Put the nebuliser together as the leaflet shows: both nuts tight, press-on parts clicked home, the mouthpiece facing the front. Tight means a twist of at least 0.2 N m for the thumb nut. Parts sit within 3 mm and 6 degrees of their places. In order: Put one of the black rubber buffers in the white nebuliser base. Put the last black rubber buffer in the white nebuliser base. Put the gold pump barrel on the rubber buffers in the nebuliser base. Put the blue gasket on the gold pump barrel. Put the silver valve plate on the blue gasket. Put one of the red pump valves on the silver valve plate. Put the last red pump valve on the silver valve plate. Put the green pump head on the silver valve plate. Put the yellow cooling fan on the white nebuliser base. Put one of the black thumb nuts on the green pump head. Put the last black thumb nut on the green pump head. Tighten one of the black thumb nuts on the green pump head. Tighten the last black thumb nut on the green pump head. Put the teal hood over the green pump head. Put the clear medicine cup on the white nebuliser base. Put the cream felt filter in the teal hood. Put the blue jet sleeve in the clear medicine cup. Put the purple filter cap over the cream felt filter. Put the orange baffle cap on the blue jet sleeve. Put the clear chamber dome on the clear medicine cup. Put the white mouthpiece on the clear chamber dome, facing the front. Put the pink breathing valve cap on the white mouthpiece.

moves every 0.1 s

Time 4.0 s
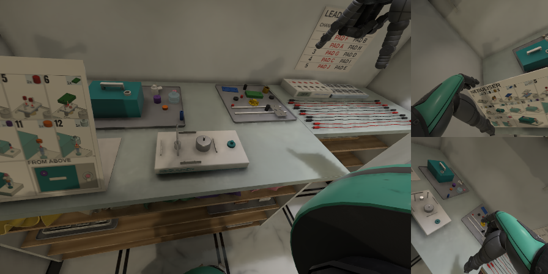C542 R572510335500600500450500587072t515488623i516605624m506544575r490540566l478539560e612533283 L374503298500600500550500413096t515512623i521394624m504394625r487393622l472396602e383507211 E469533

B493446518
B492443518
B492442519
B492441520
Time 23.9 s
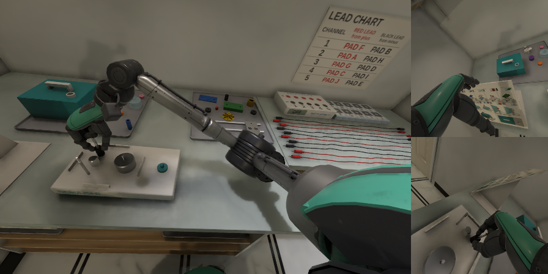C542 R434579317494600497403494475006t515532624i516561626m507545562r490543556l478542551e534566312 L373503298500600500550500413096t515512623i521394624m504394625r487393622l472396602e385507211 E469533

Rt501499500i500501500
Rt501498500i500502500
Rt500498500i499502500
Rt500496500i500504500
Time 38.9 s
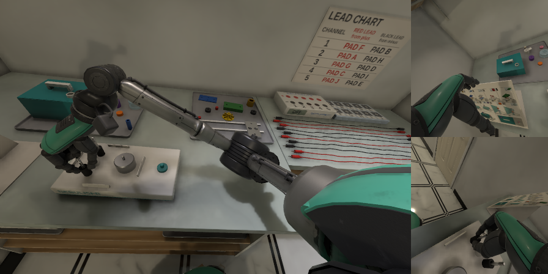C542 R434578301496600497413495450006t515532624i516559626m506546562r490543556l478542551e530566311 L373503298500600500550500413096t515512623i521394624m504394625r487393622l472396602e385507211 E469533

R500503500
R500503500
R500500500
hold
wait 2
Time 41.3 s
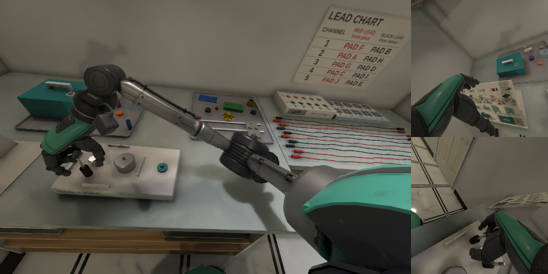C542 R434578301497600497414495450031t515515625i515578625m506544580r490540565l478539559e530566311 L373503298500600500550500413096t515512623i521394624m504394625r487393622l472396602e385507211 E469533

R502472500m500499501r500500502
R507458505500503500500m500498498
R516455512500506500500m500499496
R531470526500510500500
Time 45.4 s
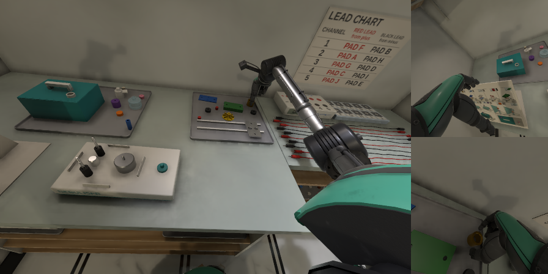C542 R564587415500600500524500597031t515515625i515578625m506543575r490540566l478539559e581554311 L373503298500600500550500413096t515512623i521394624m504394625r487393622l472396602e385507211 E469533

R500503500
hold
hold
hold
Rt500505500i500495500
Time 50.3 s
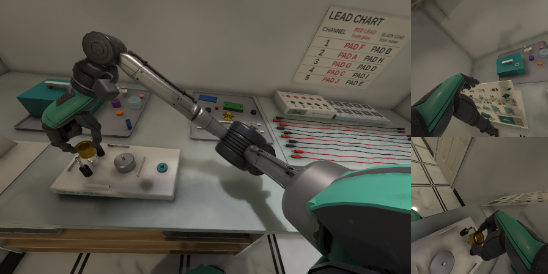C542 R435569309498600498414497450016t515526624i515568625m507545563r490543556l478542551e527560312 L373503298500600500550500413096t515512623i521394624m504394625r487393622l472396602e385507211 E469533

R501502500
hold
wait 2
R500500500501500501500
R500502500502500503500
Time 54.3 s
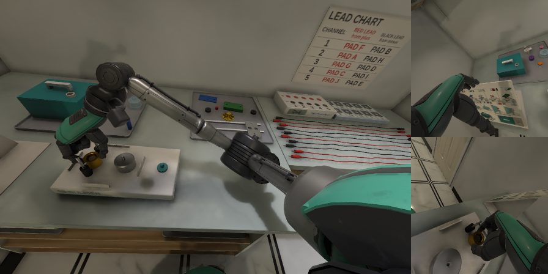C542 R434579309494600500414495450018t515525624i515569625m506545563r490543556l478542551e531566311 L373503298500600500550500413096t515512623i521394624m504394625r487393622l472396602e385507211 E469533

Rt500498500i500502500
Rt500498500i500502500
Rt500495500i500505500m500500501r500500501l500500501
Rt500494500i500506500m500499505r500500503
Rm500500506r500499503l501498505
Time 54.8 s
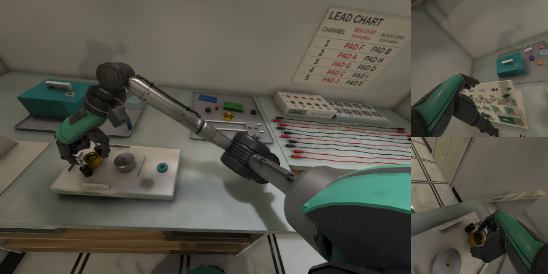C542 R434579309494600500414495450027t515519624i515575626m507544566r490543558l478542552e531566311 L373503298500600500550500413096t515512623i521394624m504394625r487393622l472396602e385507211 E469533

Rm500500506r500498507l500499503
Rm500500506r500499504
Rm500499505r500500504l501498503
R500498499r500500502l501498503
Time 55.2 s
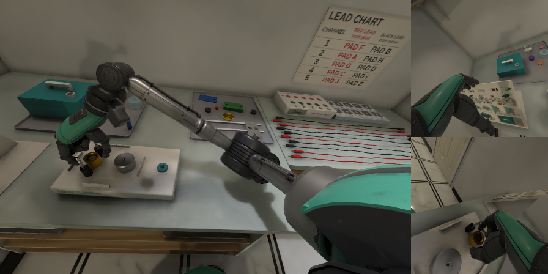C542 R434579309494600500414495450029t515517624i515577626m506544573r490541563l479539557e531566311 L373503298500600500550500413096t515512623i521394624m504394625r487393622l472396602e385507211 E469533

R501487499l501499503
R501472500r500500502
R502455502500502500500m500500501r500500502l500500501
R505445506500506499500r500499501l500500501
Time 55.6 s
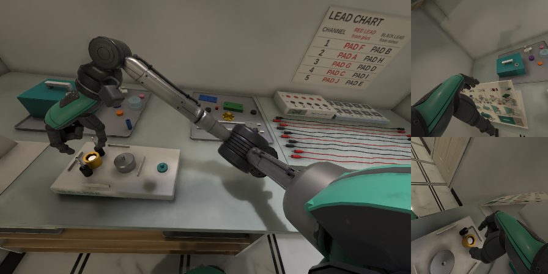C542 R435566310494600500413495452029t515517624i515577626m506544574r490541566l479539559e529562312 L373503298500600500550500413096t515512623i521394624m504394625r487393622l472396602e385507211 E469533

R516459522500514499500r500499501
R528482540500521499500
R535506550500527499500
R535518550500530499500
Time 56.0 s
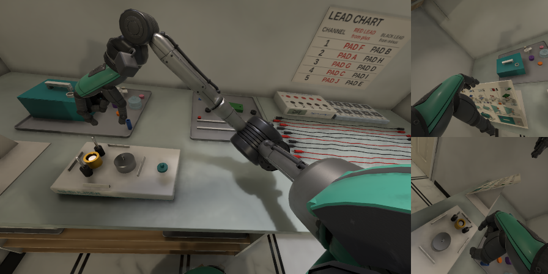C542 R446561326496600501402497481029t515517624i515577626m506544574r490540566l479539559e536558316 L373503298500600500550500413096t515512623i521394624m504394625r487393622l472396602e385507211 E469533

R534524547500532499500
R532523545500532499500
R532523546500532498500
R532525547499531498500
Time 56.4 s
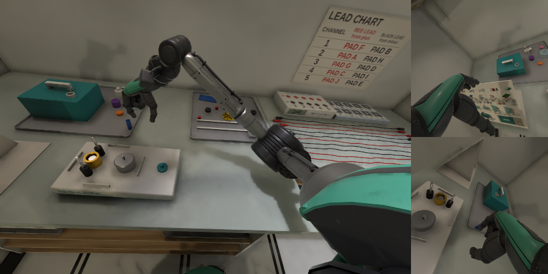C542 R460571345499600501404499526029t515517624i515577626m506544574r490540566l479539559e551562315 L373503298500600500550500413096t515512623i521394624m504394625r487393622l472396602e385507211 E469533

R532525547500528499500
R531523544500523499500
R525518535500516500500
R517512525500510500500
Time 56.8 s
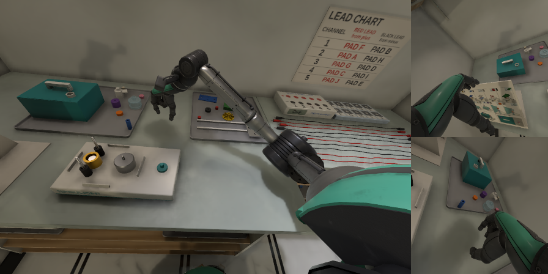C542 R471580362500600500415500553029t515517624i515577626m506544574r490540566l479539559e559564313 L373503298500600500550500413096t515512623i521394624m504394625r487393622l472396602e385507211 E469533

R509507512
R503502504
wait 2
Rt503501500i500503500
Rt527515499i501519499m499501514r500500502l500500501
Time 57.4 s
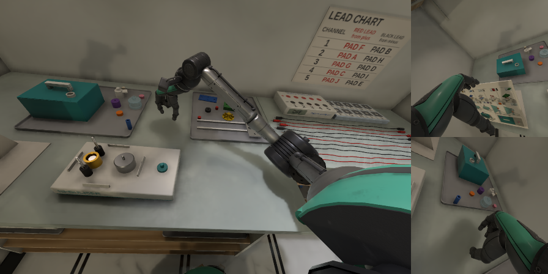C542 R472581364500600500417500555029t517517624i515579626m506544575r490540566l479539559e561564313 L373503298500600500550500413096t515512623i521394624m504394625r487393622l472396602e385507211 E469533

Rt548536487i505542491m497525543r499505528l500499511
Rt550557470i508553480m497576546r494542553l493519539
Rt524566457i508543477m499606512r491594535l483560540
Rt494555461i507525481m501585484r491595506l478581514
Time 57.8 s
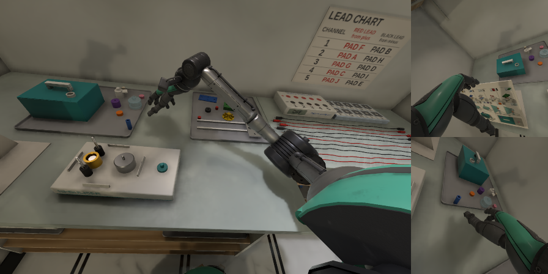C542 R472581364500600500416500555037t574581590i523635606m503632619r482603621l468574605e561564313 L373503298500600500550500413096t515512623i521394624m504394625r487393622l472396602e385507211 E469533

Rt484532477r499565479l485563491
Rt491511492i501499501m500505496r502514491l495524488
Rt497496503i495479517m499479515r502496503l501503497
Rt495481511i491446528m499431520r502461518l503481510
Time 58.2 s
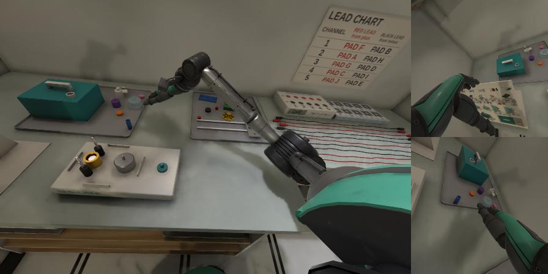C542 R472581364500600500416500555020t559599579i523629611m504638615r483634607l459615592e561564313 L373503298500600500550500413096t515512623i521394624m504394625r487393622l472396602e385507211 E469533

Rt484467512i493422521m501402487r505418501l511446509
Rt473457503i496433508m503419459r507413465l517426480
Rt472462494i500460498m502460456r506443449l514443459
Rt480474495i500486498r503482460l510477461
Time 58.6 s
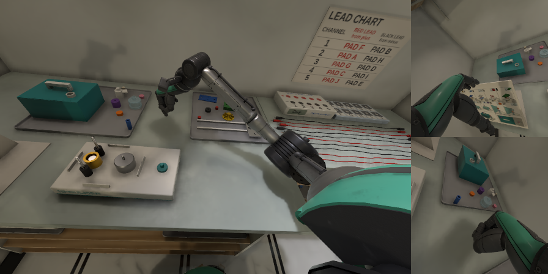C542 R472581364500600500416500555000t530553584i517554626m506544582r490541576l476539570e561564313 L373503298500600500550500413096t515512623i521394624m504394625r487393622l472396602e385507211 E469533

Rt490488497i500496499m500498493l504497484
Rt495495499m500500494r500499494l501500495
R503498504500502500500t497498499i501496499r500500498
R509494513501505500500t497498499
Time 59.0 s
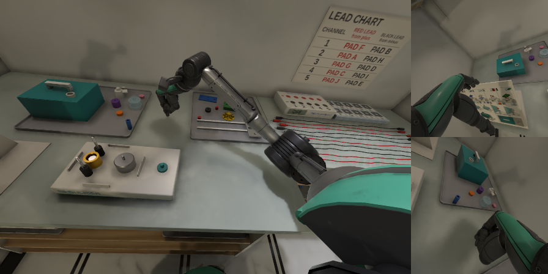C542 R473581365500600500417500556000t522545582i517549625m506544575r490540566l478538560e561564313 L373503298500600500550500413096t515512623i521394624m504394625r487393622l472396602e385507211 E469533

R518492526501511499500t499499499i500499500
R528495539502519498500i500499500
R533498546503526498500t500500499
R534499547503529498500
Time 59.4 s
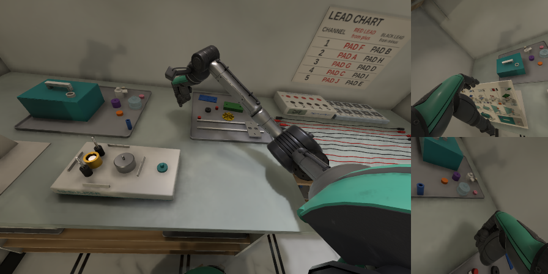C542 R484579381503600502437500577000t521544580i517547624m506544575r490540566l478538560e562561314 L373503298500600500550500413096t515512623i521394624m504394625r487393622l472396602e385507211 E469533

R532499545503530497500
R530499543502531496500
R530499543502531496500
R531499545502531496500
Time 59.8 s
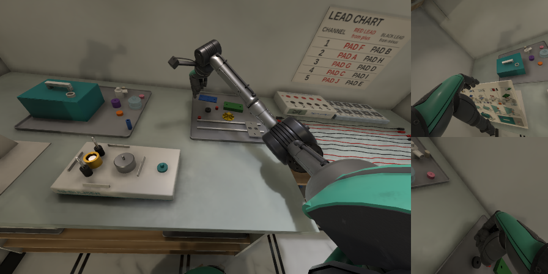C542 R497579399509600501475501597000t521544580i518547624m506544575r490540566l478538560e557557317 L373503298500600500550500413096t515512623i521394624m504394625r487393622l472396602e385507211 E469533

R531501546502530496500
R531504545501527496500
R526508538501521497500
R517512525501513498500
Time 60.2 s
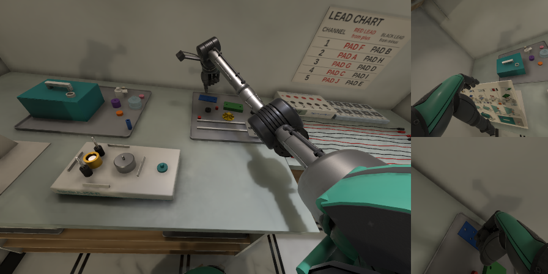C542 R509582416513599497509502600000t521544580i518547624m506544575r490540566l478538560e545548321 L373503298500600500550500413096t515512623i521394624m504394625r487393622l472396602e385507211 E469533

R509512513502507498500
R503508505
hold
R500501500
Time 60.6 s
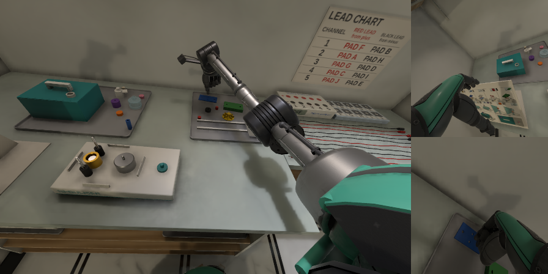C542 R510585418515599498513500599000t521544580i518547624m506544575r490540566l478538560e542546321 L373503298500600500550500413096t515512623i521394624m504394625r487393622l472396602e385507211 E469533

R500500500500500500500
hold
hold
hold
R511502500501499505500
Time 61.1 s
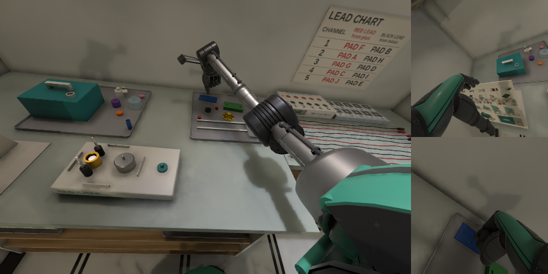C542 R510585418515599498513500599000t521544580i518547624m506544575r490540566l478538560e542546321 L373503298500600500550500413096t515512623i521394624m504394625r487393622l472396602e385507211 E469533

R522505500501499510500
R527508500501500511500
R520508500501500509500e527510496
R511505500
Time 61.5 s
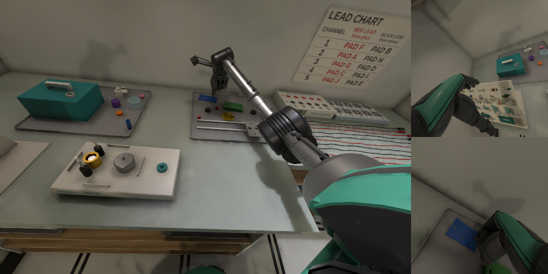C542 R518588419501600500512500599000t521544580i518547624m506544575r490540566l478538560e553552319 L373503298500600500550500413096t515512623i521394624m504394625r487393622l472396602e384507211 E469533

hold
hold
R500500500
hold
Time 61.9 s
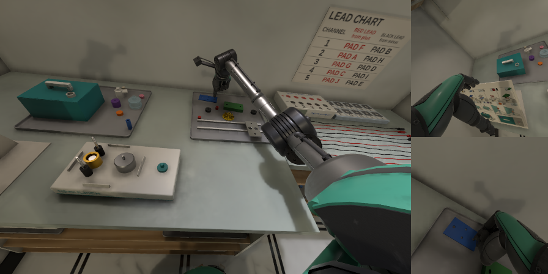C542 R519588419500600500512500599000t521544580i518547624m506544575r490540566l478538560e555552319 L373503298500600500550500413096t515512623i521394624m504394625r487393622l472396602e385507211 E469533

R500501500500499501500
R500503500
R501504500
R501505500
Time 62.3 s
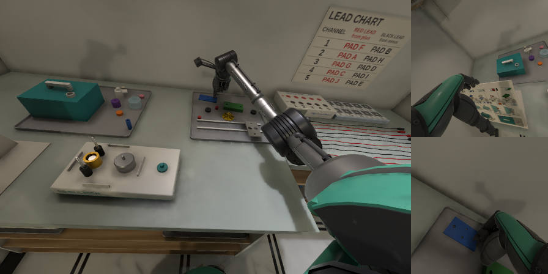C542 R519589419499600500511500599000t521544580i518547624m506544575r490540566l478538560e555552319 L373503298500600500550500413096t515512623i521394624m504394625r487393622l472396602e385507211 E469533

R500505500
R500505500
R500504500
R500499499
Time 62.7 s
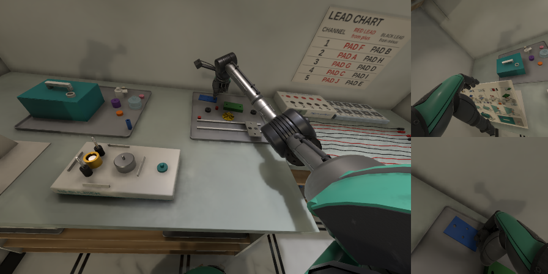C542 R519591419499600500511500599000t521544580i518546624m506544575r490540566l478538560e555553319 L373503298500600500550500413096t515512623i521394624m504394625r487393622l472396602e385507211 E469533

hold
hold
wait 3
R500500500
R500501500
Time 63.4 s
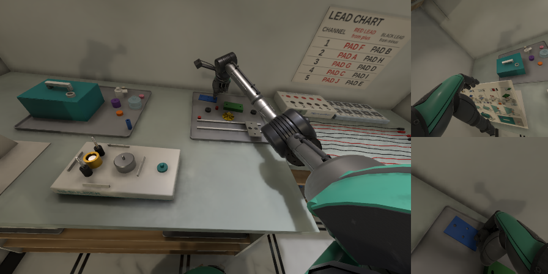C542 R519590419499600500511501599000t521544580i518547624m506544575r490540566l478538560e555553319 L373503298500600500550500413096t515512623i521394624m504394625r487393622l472396602e385507211 E469533

R500501500500501499500
R500502500
hold
R501502498i499502501
